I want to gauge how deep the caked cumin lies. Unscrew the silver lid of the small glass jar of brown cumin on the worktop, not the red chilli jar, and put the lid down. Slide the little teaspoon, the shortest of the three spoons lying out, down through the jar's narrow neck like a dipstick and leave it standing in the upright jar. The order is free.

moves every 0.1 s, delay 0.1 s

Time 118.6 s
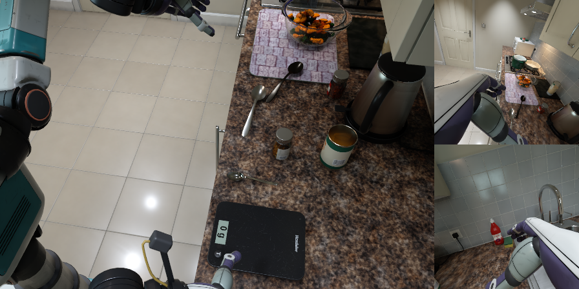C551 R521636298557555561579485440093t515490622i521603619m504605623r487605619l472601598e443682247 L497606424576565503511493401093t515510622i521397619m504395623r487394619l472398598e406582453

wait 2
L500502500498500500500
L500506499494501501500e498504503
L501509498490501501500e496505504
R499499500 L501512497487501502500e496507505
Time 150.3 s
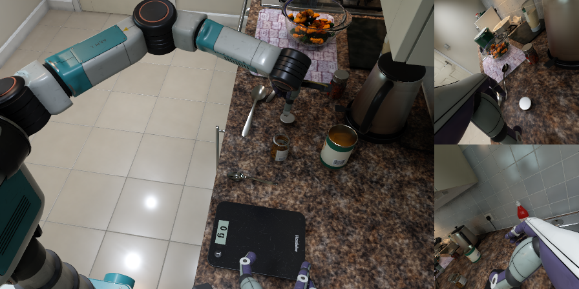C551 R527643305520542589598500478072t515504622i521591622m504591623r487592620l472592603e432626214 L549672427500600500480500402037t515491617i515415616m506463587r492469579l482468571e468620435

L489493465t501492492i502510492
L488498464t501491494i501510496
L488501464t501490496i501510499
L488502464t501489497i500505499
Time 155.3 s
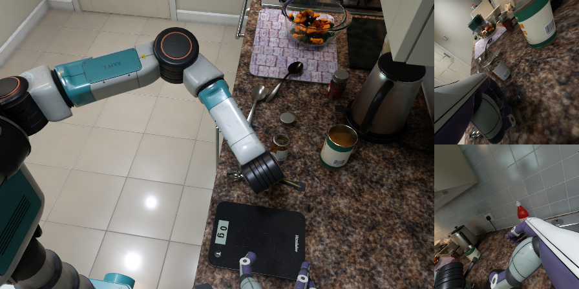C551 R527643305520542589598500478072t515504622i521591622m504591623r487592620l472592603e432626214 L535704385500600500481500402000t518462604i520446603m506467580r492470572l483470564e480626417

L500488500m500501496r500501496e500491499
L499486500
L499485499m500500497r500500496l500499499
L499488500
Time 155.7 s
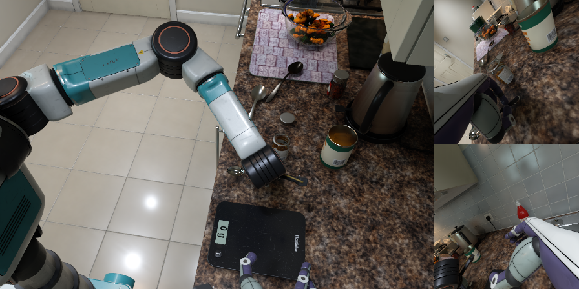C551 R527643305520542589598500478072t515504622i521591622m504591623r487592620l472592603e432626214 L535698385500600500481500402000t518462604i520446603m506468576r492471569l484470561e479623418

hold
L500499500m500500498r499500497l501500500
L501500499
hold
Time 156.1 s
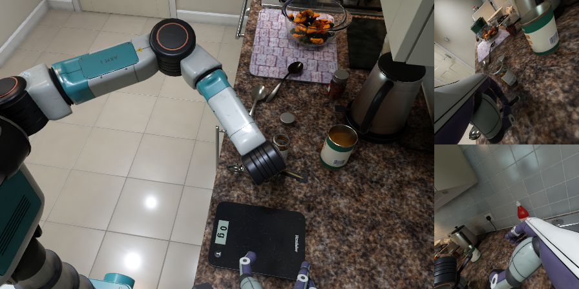C551 R527643305520542589598500478072t515504622i521591622m504591623r487592620l472592603e432626214 L535696385500600500481500402000t518462604i520446603m506468573r492471567l483469559e479622418

L500493500499500498500
L500483501498501495500
L499470504496502490500
R499499501 L499458506495503486500
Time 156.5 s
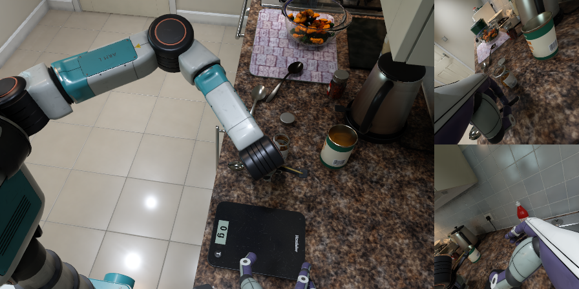C551 R527643305520542589598500478072t515504622i521591622m504591623r487592620l472592603e432626214 L535691385506600498480499402000t518462604i520446603m506468573r492471566l483469559e478620420

L500453507494503484500e479482528
L501456507493504484500e477484528
L502464508494504484500e478491526
L503472510494504484500e478498526
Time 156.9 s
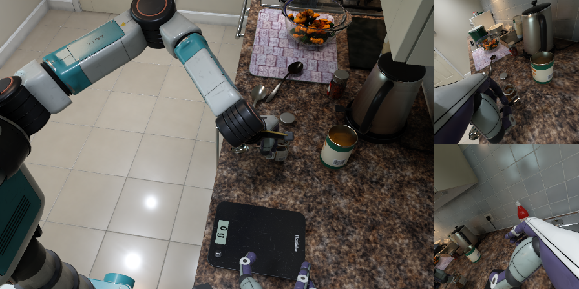C551 R527643305520542589598500478072t515504622i521591622m504591623r487592620l472592603e432626214 L537672388529595487473495404000t518462604i520446603m506468573r492471566l483469559e469613432

L504477511493504483500e478502525
L505480512493504483500
L505481512494504483500
L506482513494504483500
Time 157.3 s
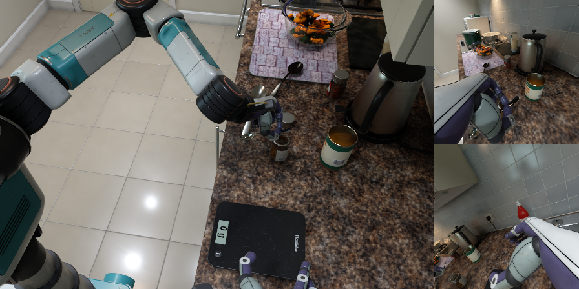C551 R527643305520542589598500478072t515504622i521591622m504591623r487592620l472592603e432626214 L540661392551582475466493406000t518462604i520446603m506468573r492471566l483469559e459614444

L506483513493504484500
L506484513493504484500
L506487513494504483500
L506491512494503483500
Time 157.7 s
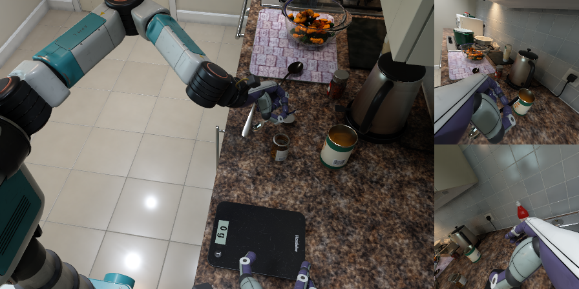C551 R527643305520542589598500478072t515504622i521591622m504591623r487592620l472592603e432626214 L543653398568564464459493409000t518462604i520446603m506468573r492471566l483469559e450619453

L505495512493504483500
L505498511493504483500
L505500509494503485500
L503501506495503488500
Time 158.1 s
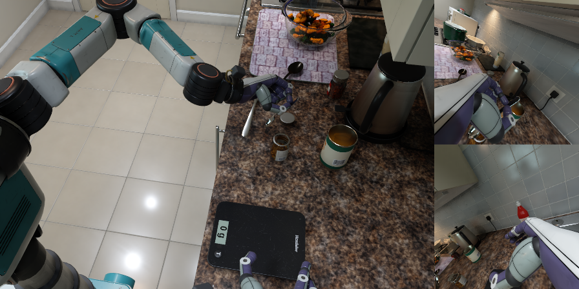C551 R527643305520542589598500478072t515504622i521591622m504591623r487592620l472592603e432626214 L547651402579541455452496412000t518462604i520446603m506468573r492471566l483469559e441625459

R499499500 L501501504496502490500
L501501503497502491500
R501500500 L502502502497502493500
R500500500 L501502503497501495500
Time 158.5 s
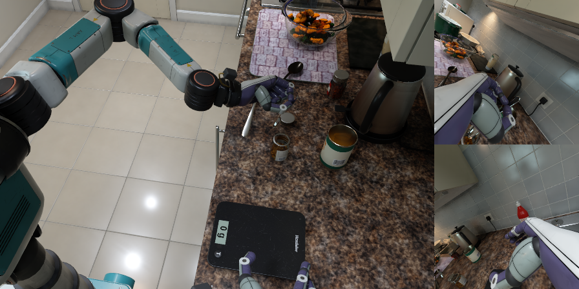C551 R527643305520542589598500478072t515504622i521591622m504591623r487592620l472592603e431626214 L548651403582527450448498414000t518462604i520446603m506468573r492471566l483469559e438629460

L500501503498501495500
L500501502498501495500e494527501
R500500500 L501502502498501495500e495526500
L500501501498501495500e495526499
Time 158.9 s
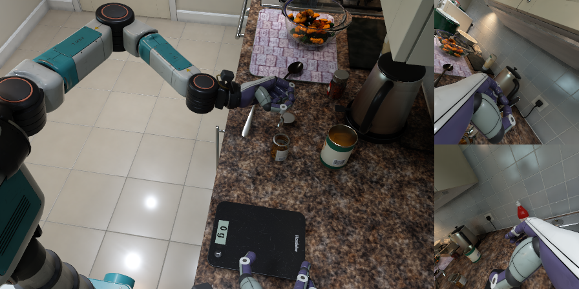C551 R527643305520542589598500478072t515504622i521591622m504591623r487592620l472592603e432626214 L548652404583519448447499415000t518462604i520446603m506468573r492471566l483469559e436637461

L500500501498501495500e495523499
L500501503498501494500e495522498
L501502503497501493500e494529496
L501503503497501493500e493530495
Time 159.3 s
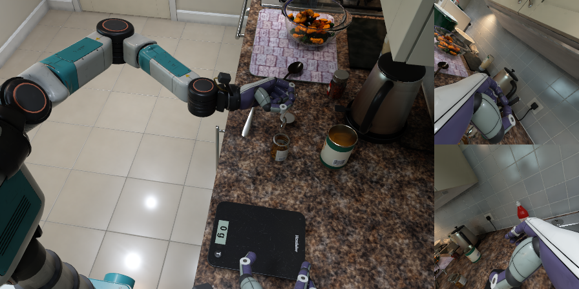C551 R527643305520542589598500478072t515504622i521591622m504591623r487592620l472592603e432626214 L549652405583511446445501416000t518462604i520446603m506468573r492471566l483469559e434648461

L500501503
hold
hold
hold
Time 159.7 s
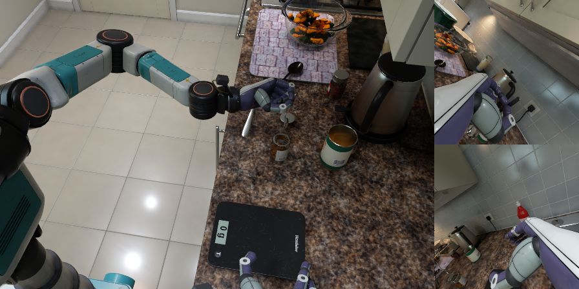C551 R527643305520542589598500478072t515504622i521591622m504591623r487592620l472592603e432625214 L549652406583506445445502417000t518462604i520446603m506468573r492471566l483469559e432655460

L500506499e499512497
L500512497e498521494
L500516498e497522493
L500515499e496521493
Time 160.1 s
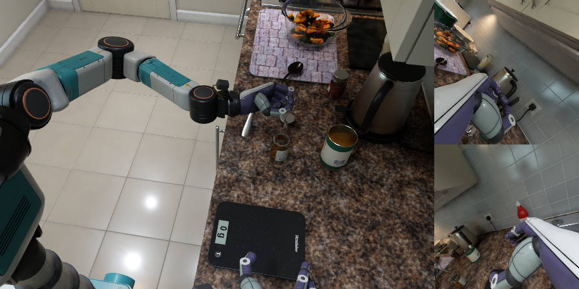C551 R527643305520542589598500478072t515504622i521591622m504591623r487592620l472592603e432626214 L549656405583506445445502417000t518462604i520446603m506468573r492471566l483469559e432660458

L499516500e494521493
L498516501e493522492
L498518501e492524491
L498520501e492525489
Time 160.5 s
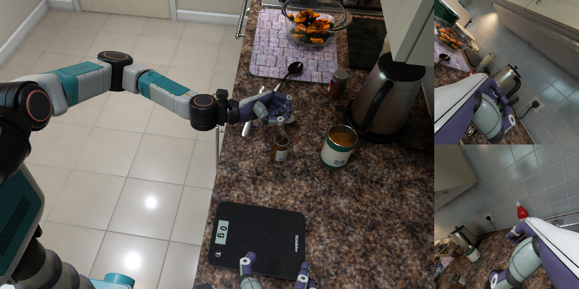C551 R527643305520542589598500478072t515504622i521591622m504591623r487592620l472592603e432626214 L549663405583506445445502417000t518462604i520446603m506468573r492471566l483469559e429669455

L499520501e491526487
L499520501e491525486
L499518500e492521488
L499514500e494517489
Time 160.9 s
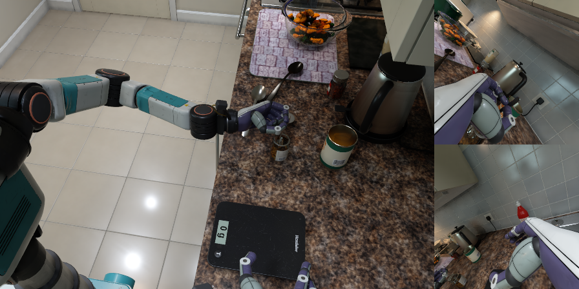C551 R527643305520542589598500478072t515504622i521591622m504591623r487592620l472592603e432626214 L548671405583506445445502417000t518462604i520446603m506468573r492471566l483469559e425680450

L499512500e494515490
L499511500e495514490
R500500500 L500508500e497509494
R500500499 L500503499e500503498
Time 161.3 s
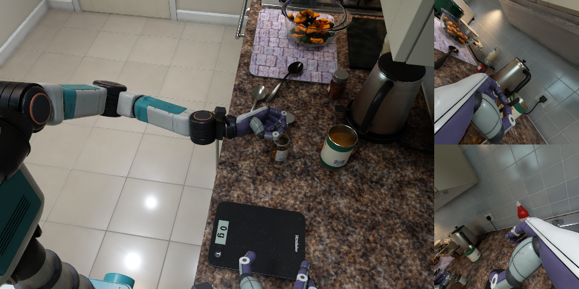C551 R527643305520542589598500478072t515504622i521591622m504591623r487592620l472592603e432626214 L548678406583506445445502417000t518462604i520446603m506468573r492471566l483469559e422687445

L500500499
hold
hold
hold
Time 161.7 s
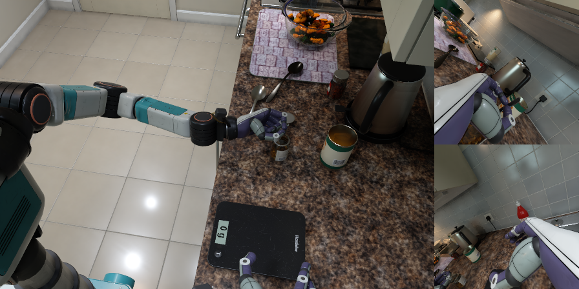C551 R527643305520542589598500478072t515504622i521591622m504591623r487592620l472592603e432626214 L548678405583506445445502417000t518462604i520446603m506468573r492471566l483469559e423687445

L499500501t501495497r500499498
hold
hold
hold
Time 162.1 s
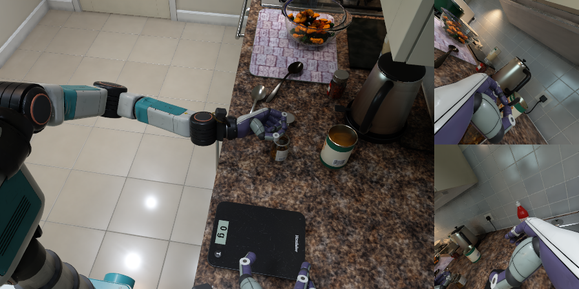C551 R527643305520542589598500478072t515504622i521591622m504591623r487592620l472592603e432626214 L548678405583506445445502417000t518462604i520446603m506468573r492471566l483469559e423687445

hold
hold
hold
hold
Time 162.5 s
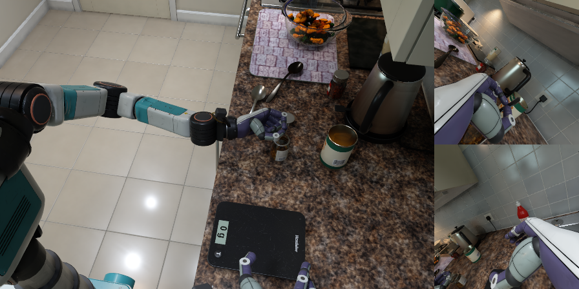C551 R527643305520542589598500478072t515504622i521591622m504591623r487592620l472592603e432626214 L548678405583506445445502417000t518462604i520446603m506468573r492471566l483469559e423687445

hold
hold
hold
hold
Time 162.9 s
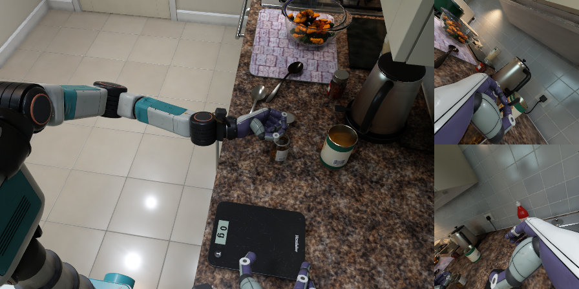C551 R527643305520542589598500478072t515504622i521591622m504591623r487592620l472592603e432626214 L548678405583506445445502417000t518462604i520446603m506468573r492471566l483469559e423687445

hold
hold
hold
hold
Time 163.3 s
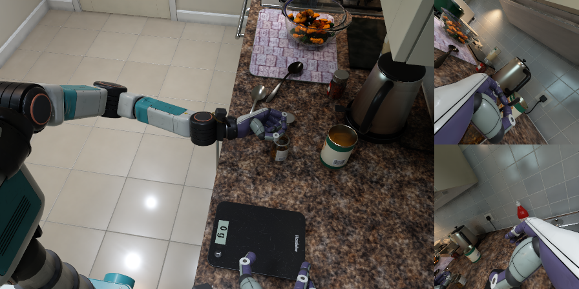C551 R527643305520542589598500478072t515504622i521591622m504591623r487592620l472592603e432626214 L548678405583506445445502417000t518462604i520446603m506468573r492471566l483469559e423687445

hold
hold
hold
hold
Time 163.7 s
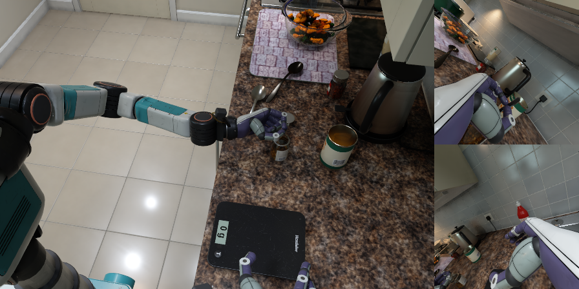C551 R527643305520542589598500478072t515504622i521591622m504591623r487592620l472592603e432626214 L548678405583506445445502417000t518462604i520446603m506468573r492471566l483469559e423687445

hold
hold
Lt501495496i500503499
hold
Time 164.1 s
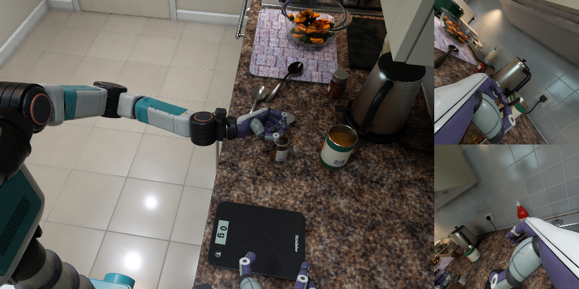C551 R527643305520542589598500478072t515504622i521591622m504591623r487592620l472592603e432626214 L548678405583506445445502417000t518462604i520446603m506468573r492471566l483469559e423687445

hold
hold
hold
hold
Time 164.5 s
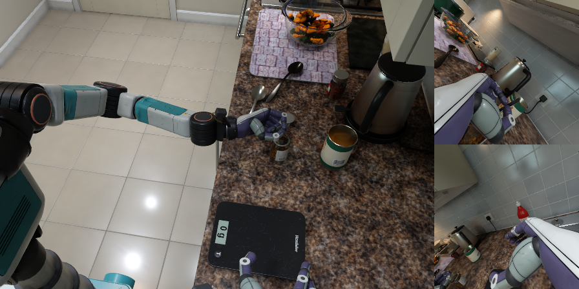C551 R527643305520542589598500478072t515504622i521591622m504591623r487592620l472592603e432626214 L548678405583506445445502417000t518462604i519446603m506468573r492471566l483469559e423687445

hold
hold
hold
hold
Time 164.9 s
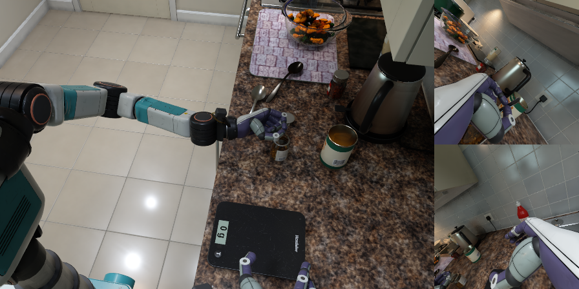C551 R527643305520542589598500478072t515504622i521591622m504591623r487592620l472592603e432626214 L548678405583506445445502417000t518462604i519446603m506468573r492471566l483469559e423687445

hold
hold
Lt501495497
Lt500498498i500501499r500500499l500500501e498506495
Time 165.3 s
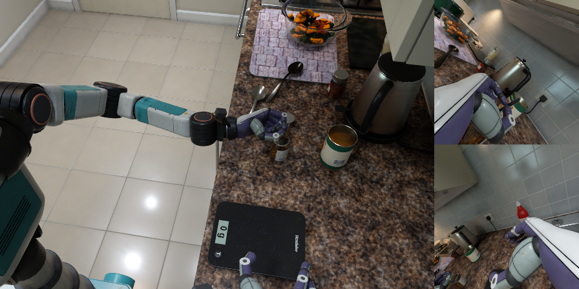C551 R527643305520542589598500478072t515504622i521591622m504591623r487592620l472592603e432626214 L548678405583506445445502417000t518462604i519446603m506468573r492471566l483469559e423687445

Lt500501500i500499500r500500501l501500500
L499501500r500500501l501500500e498507494
Lr500500499l501500500e498508493
Lt500502500i499497501m500499503r500500502l500500502
